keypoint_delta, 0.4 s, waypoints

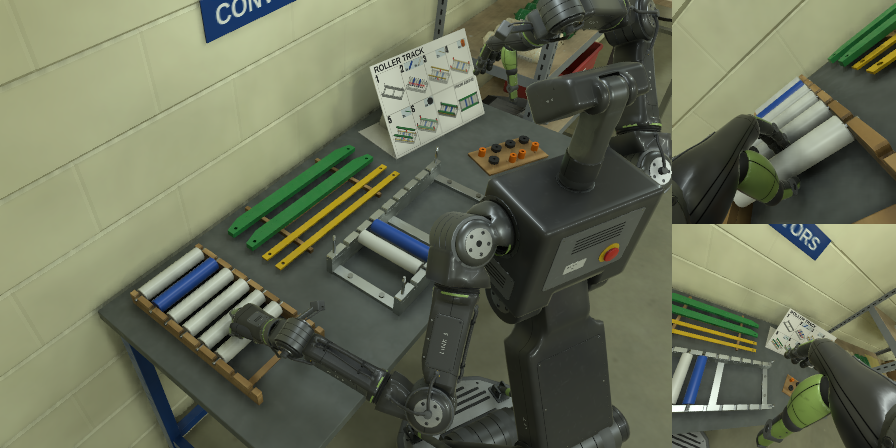R 334 634 1075, 0 100 0, -43 0 90, 96, tips 15 -12 123, 21 106 124, 4 106 125, -13 107 122, -28 104 102. L -200 1123 797, -28 93 23, 72 36 -60, 35, tips 15 -21 124, 24 -71 125, 6 -71 125, -10 -40 66, -21 -39 59. Base. Camera 1156, 0 70 72, 100 0 0

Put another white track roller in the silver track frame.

R500500500500500500500500500 L500500500488494510513507489t501478495i499512498m499511497r500500495l501500496 B500500500
